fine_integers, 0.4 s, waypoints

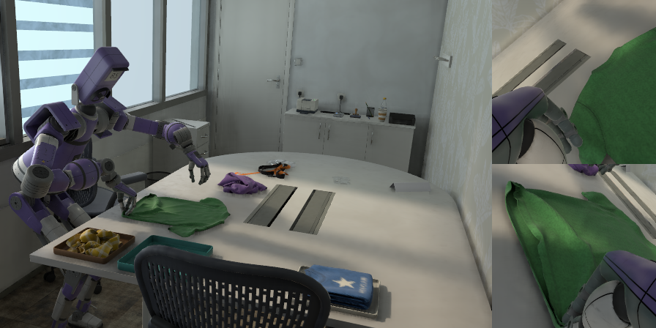R 357 -104 23, -5 -5 -100, 74 67 -7, 0, tips 12 40 125, 19 48 125, 5 50 126, -13 47 122. L 552 206 101, -3 0 -100, -99 16 3, 25, tips 15 -27 124, 21 -67 126, 4 -67 125, -13 -68 122. Base. Camera 1395 -1851 782, -27 93 -26, 95 30 6
35721,-10402,2338,-12677,-28416,970,0,1233,3991,12544,1877,4828,12480,501,5024,12649,-1283,4694,12206,55192,20573,10068,20157,-23793,-402,2534,1489,-2666,12430,2077,-6682,12571,377,-6720,12500,-1267,-6753,12171,0,0,0

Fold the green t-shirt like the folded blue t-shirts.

35717,-10407,2314,-12667,-28413,972,27,1728,6783,11383,1919,3500,11916,482,4167,12206,-1283,4689,12206,62948,20044,8472,23142,-21705,259,2528,1498,-2686,12407,2078,-6675,12572,375,-6722,12477,-1265,-6758,12168,-6,-1,0
